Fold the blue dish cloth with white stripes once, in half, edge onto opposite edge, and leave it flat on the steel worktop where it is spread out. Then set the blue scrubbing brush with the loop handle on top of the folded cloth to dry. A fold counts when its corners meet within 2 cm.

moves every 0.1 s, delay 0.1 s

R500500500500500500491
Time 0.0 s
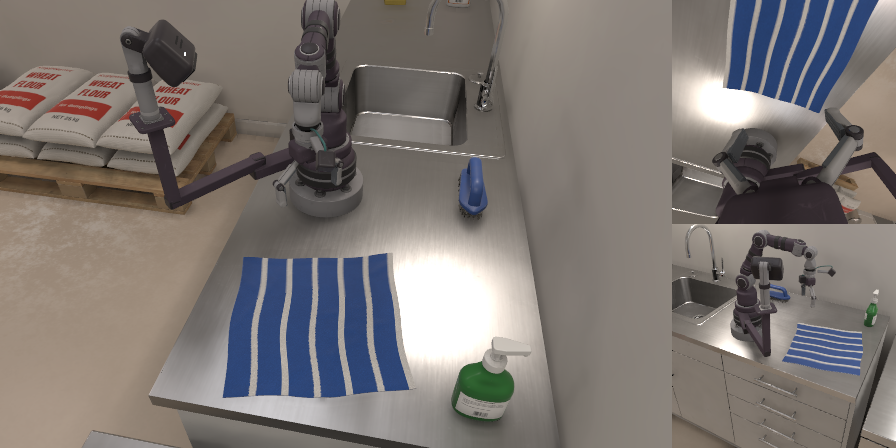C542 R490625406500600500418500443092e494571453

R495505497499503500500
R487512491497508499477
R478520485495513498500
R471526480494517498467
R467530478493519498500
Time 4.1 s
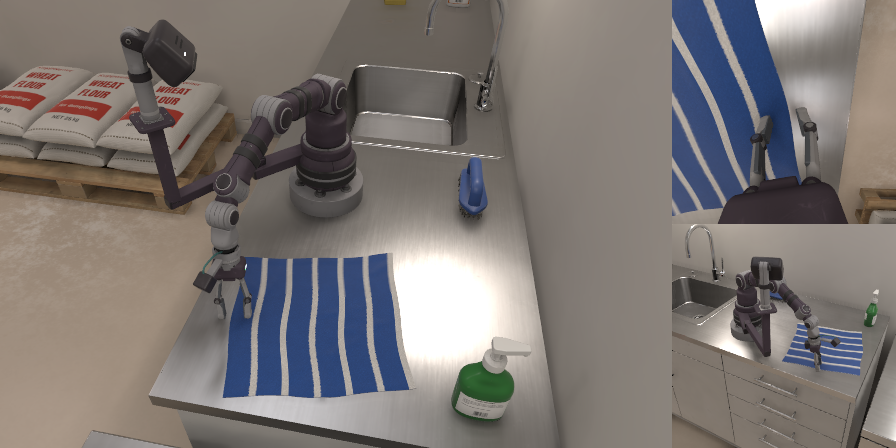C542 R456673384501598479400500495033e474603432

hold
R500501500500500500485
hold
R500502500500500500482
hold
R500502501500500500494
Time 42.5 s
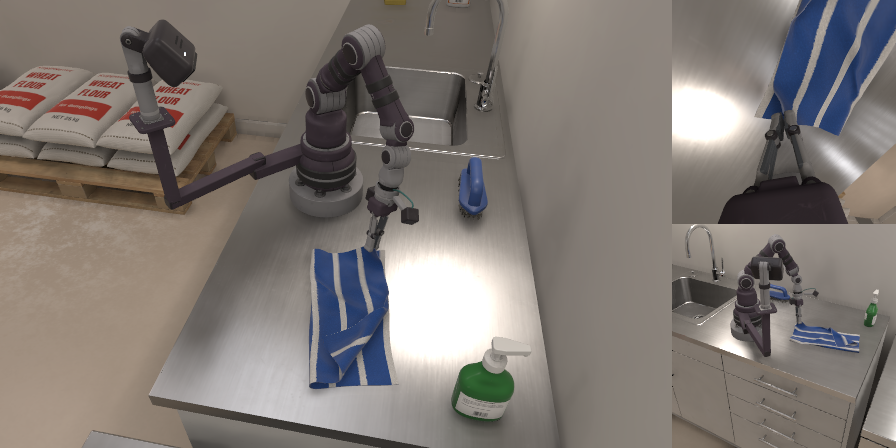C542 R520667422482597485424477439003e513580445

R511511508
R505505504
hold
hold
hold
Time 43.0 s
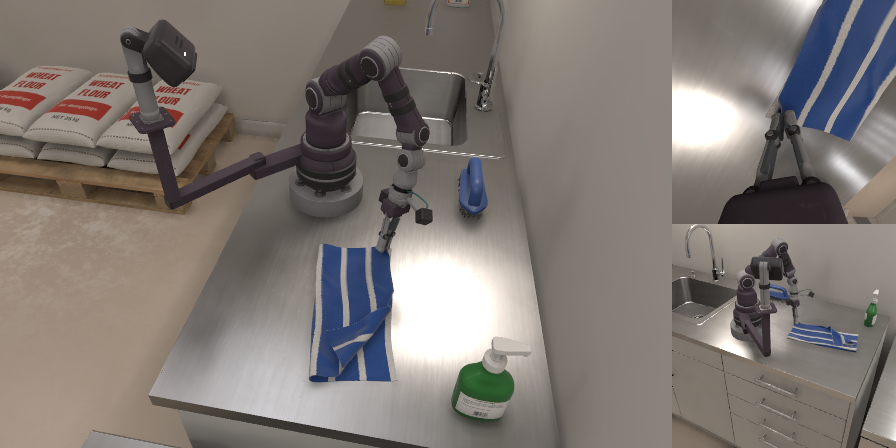C542 R526672426480597483425474439003e518584444

R500500507
R500500513
R501500516
R501499514
R500500509
hold
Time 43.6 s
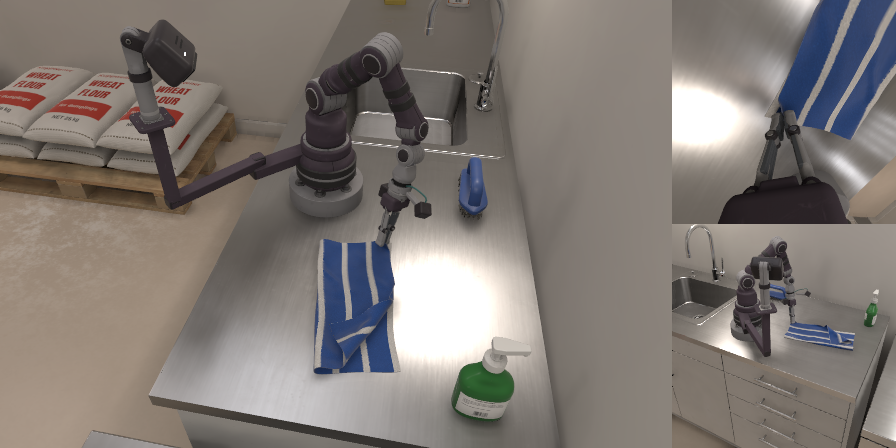C542 R526672431480597483425474439003e519583446

R500500501
hold
hold
R501500501500500500506
R502499502500501500513
R503498503
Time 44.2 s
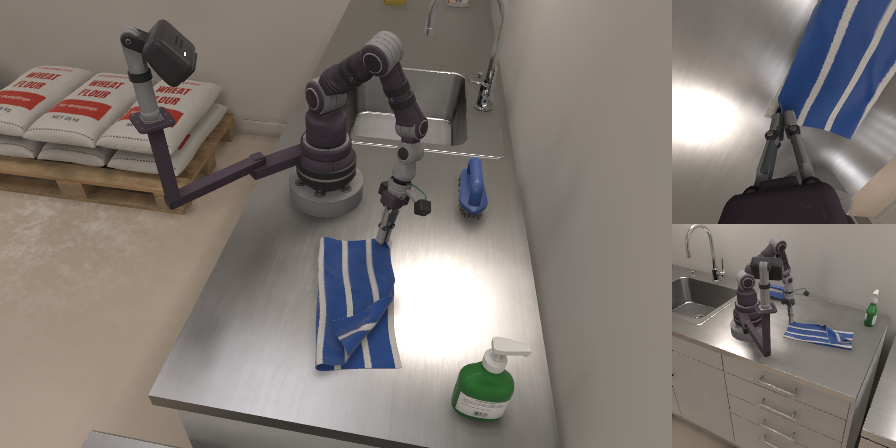C542 R526672432480597483425474439004e519582446

R504497502500500500512
R503496502
R501494501
R498488502
R496483502
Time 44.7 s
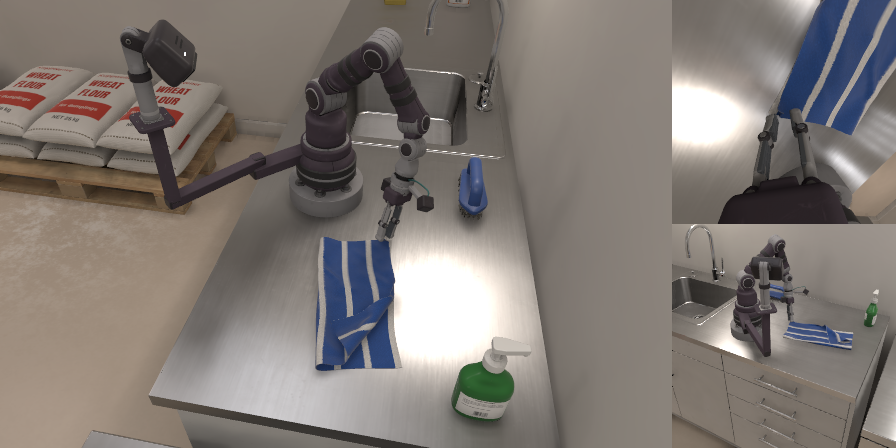C542 R527670433480597483425474439017e519581448

R496482502
R496484502
R498490502
hold
hold
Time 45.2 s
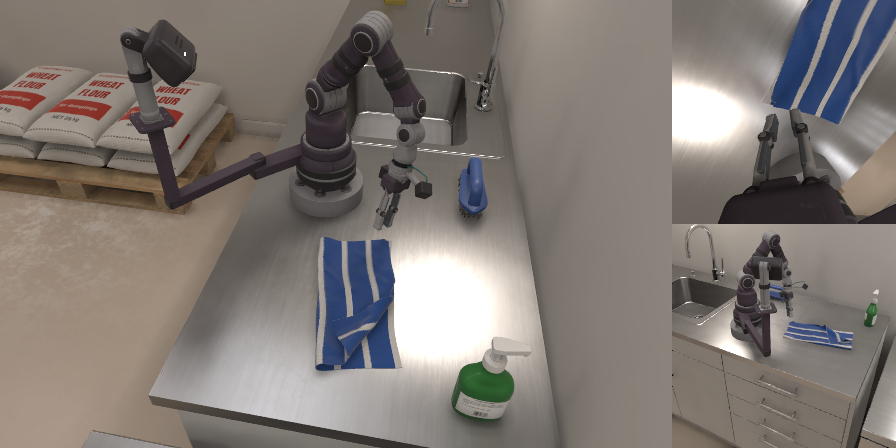C542 R525663434480597483425474439017e515576452

hold
R501504498505500494504
R502507497510500489507
R502509496513500485500
R503508496512500485500
R502506497508500489500
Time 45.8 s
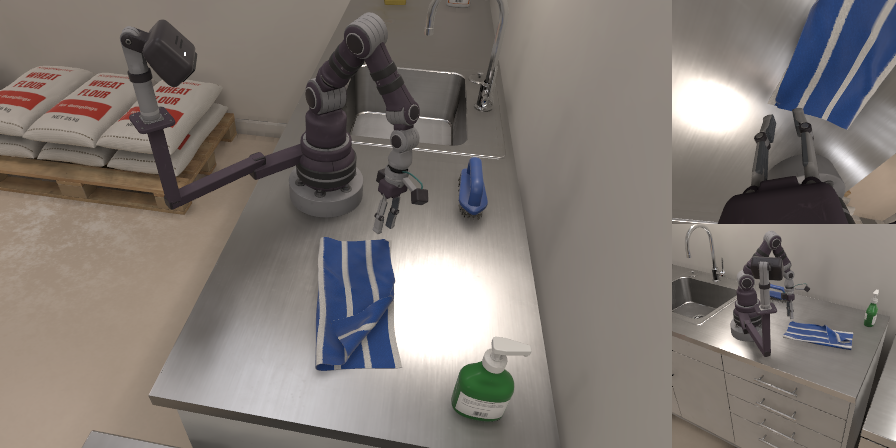C542 R526665433490599493423488437024e512576449

hold
hold
hold
R502506501
R504512502
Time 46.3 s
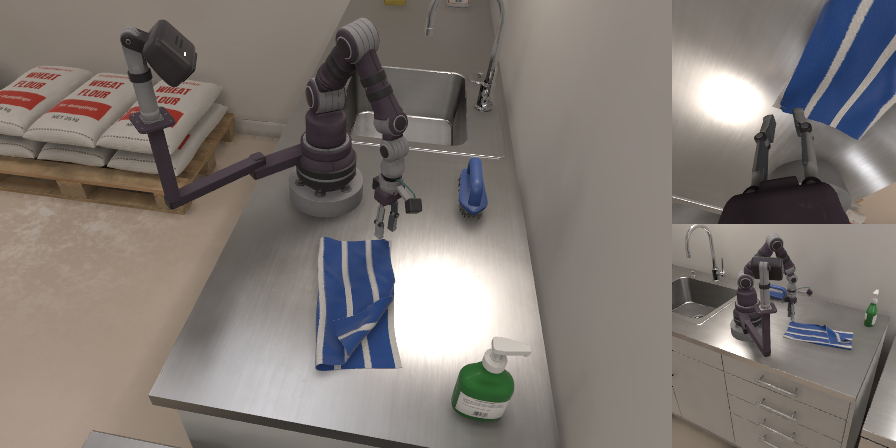C542 R526666433500600500423500437024e509577446

R503515503
R502513502
R501509501
hold
R503501502
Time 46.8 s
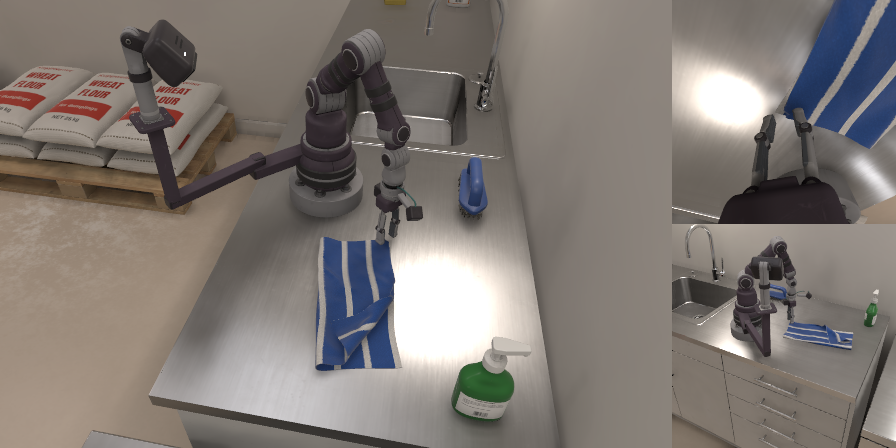C542 R528672433500600500423500437024e511581443

R505500504
R506500505
R506500505
R506500505
R506501505
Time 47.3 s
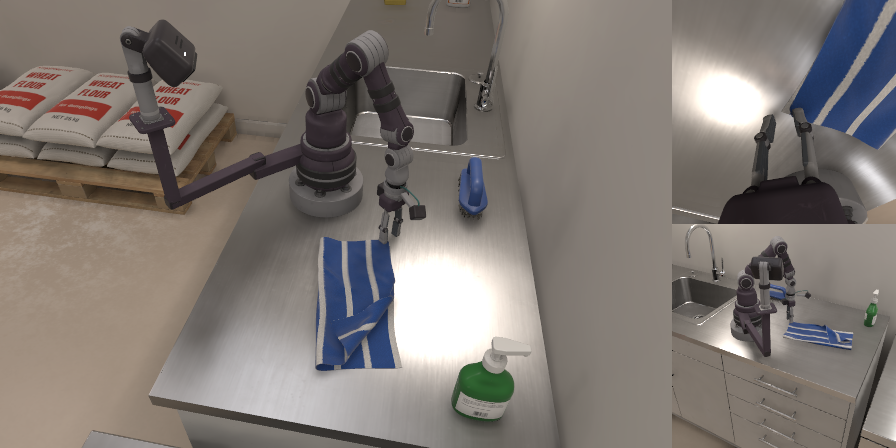C542 R529672435500600500423500437024e513581443

R505502504
R504502503
hold
hold
R500496500
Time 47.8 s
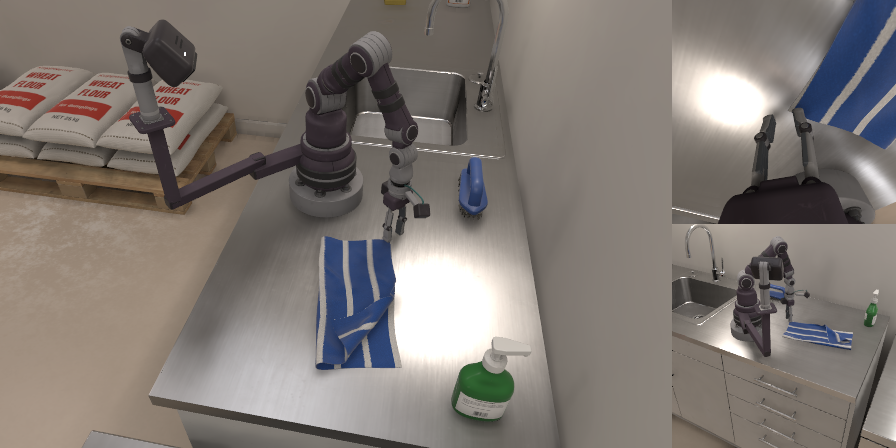C542 R532673437500600500423500437024e514582444

R500491500
R499483499
R497479498
R497483498
hold
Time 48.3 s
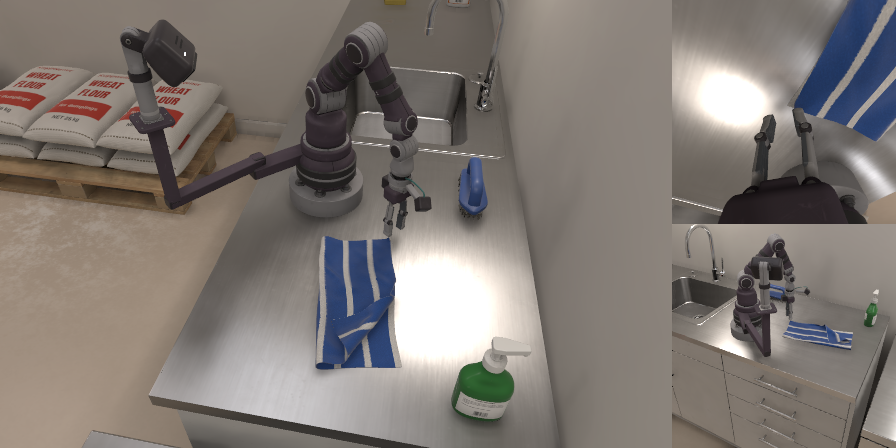C542 R531667436500600500423500437024e512578447

hold
hold
R495498490500507500500
R489496479500514500500
R484495471500520500500
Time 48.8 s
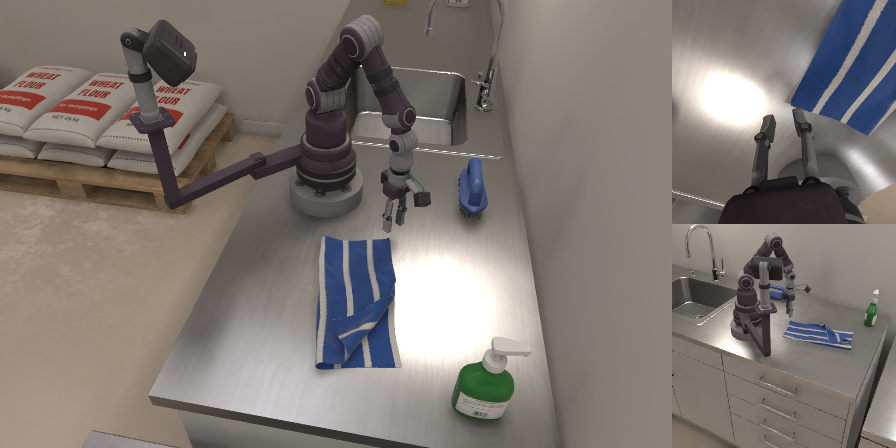C542 R530665435500600500421500438024e510577448

R483495469500522500500
R482495468500523500500
R482495468500522500500
R482496468500522500500
R482497468499522500500
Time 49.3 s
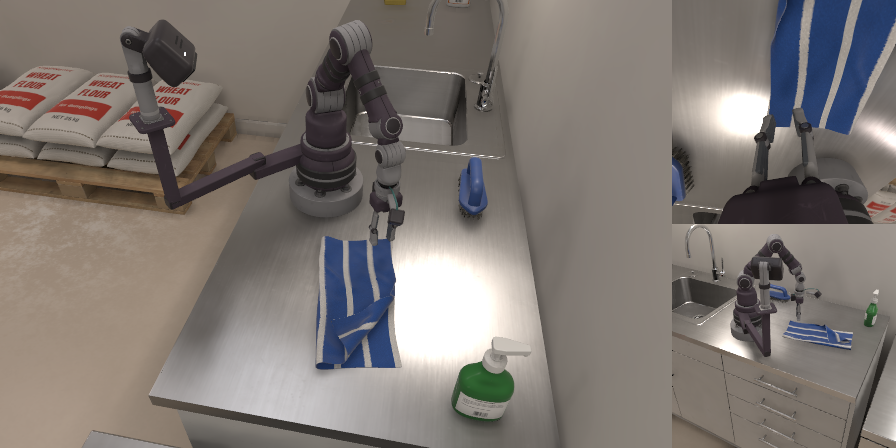C542 R523663422500600501406501467024e506577444

R482498468499523500500
R482499468499522500500
R482501468500522500500
R482501468500522500500
R483502468499522501500
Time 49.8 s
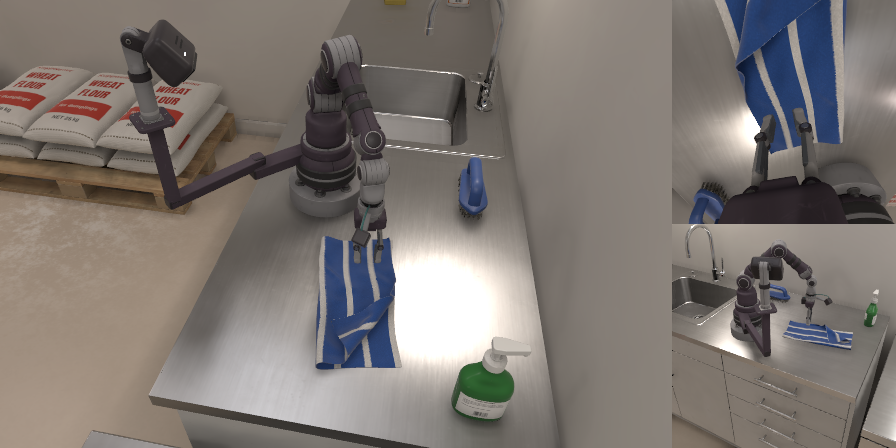C542 R515662407501600501400501501024e502582439

R482503468499523501500
R482504468499523500500
R482505468500522500500
R483506468500522500500
R483506469500522500500
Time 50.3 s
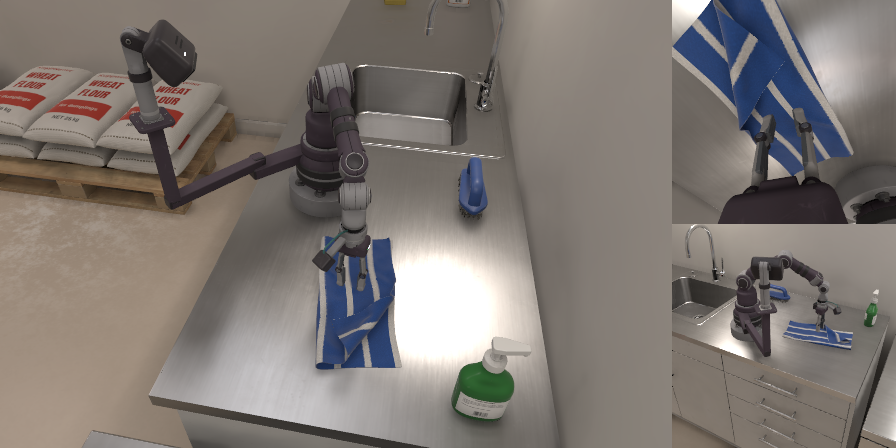C542 R507664393500600501407500536024e499591432

R485506472499520500500
R487505477499516500500
R492503486499510500500
R497501493
hold
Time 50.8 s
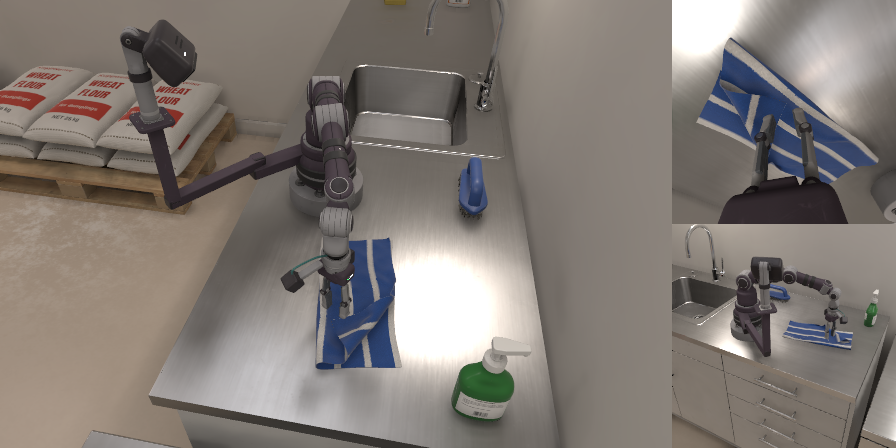C542 R501666381501600500420500560024e498604426

hold
hold
R498506501499499499503
R496511502498499498500
R496514502498499498500
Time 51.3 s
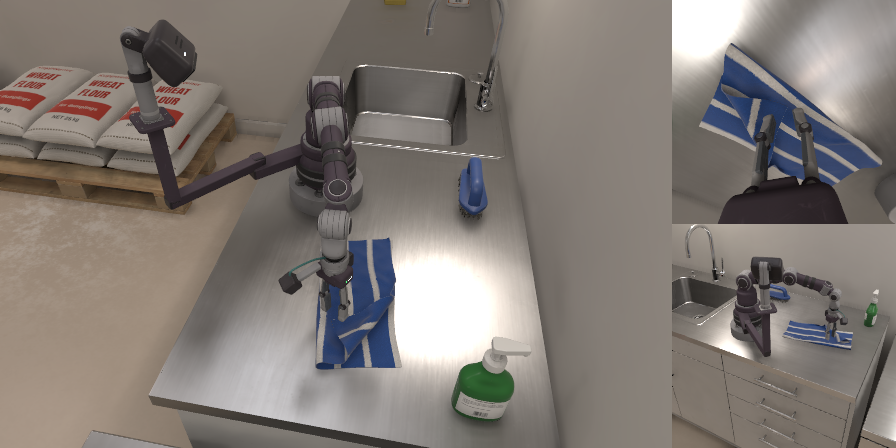C542 R500667381501600499420501561024e498605426

R497513501
R498512501
R499510500
R500507500
R500503500500500500492
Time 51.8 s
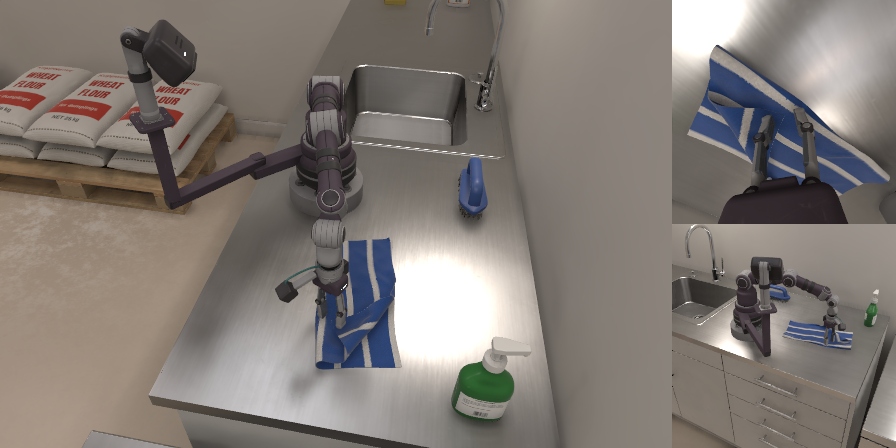C542 R499672381503600498420503560027e496606426

R499501501
R498501502499500499490
R497501502499500498490
R497501502499500498492
hold
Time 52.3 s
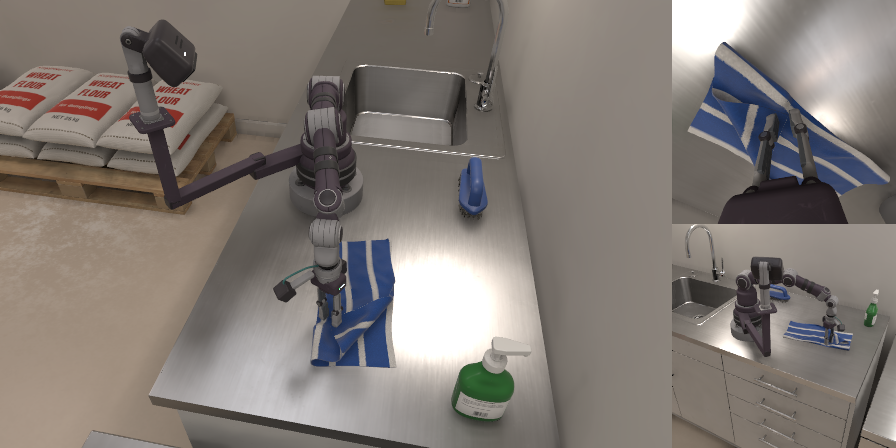C542 R498673382504600497420505560014e495605426

hold
R500501501
R500501501500500500494
R500501501500500500495
R500501500
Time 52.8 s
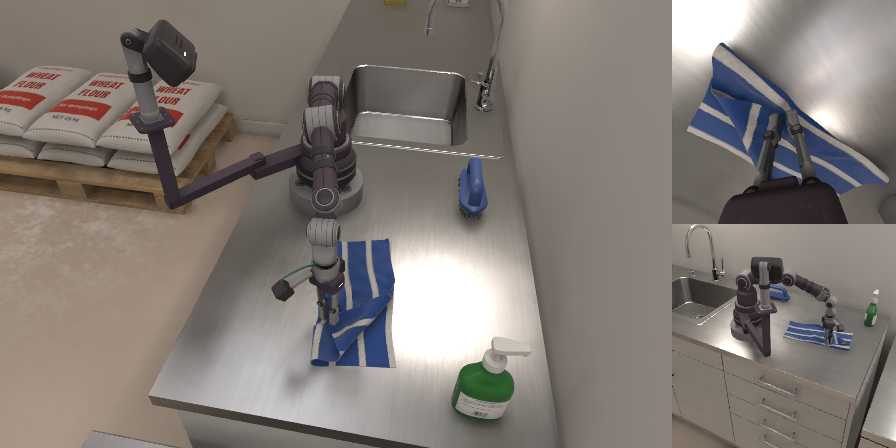C542 R498673382505600497420505560005e494604426

hold
R500501500500500500495
hold
hold
hold
